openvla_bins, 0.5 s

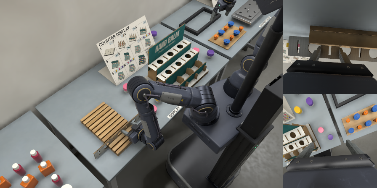R 488 -487 1491, -10 48 87, 87 -38 31, 110. L -81 182 1312, -67 -21 71, -68 57 -46, 58. Base. Camera 1183, 0 -63 -78

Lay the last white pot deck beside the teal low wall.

128 128 128 128 128 128 255 140 90 74 122 141 137 111 128 128 128
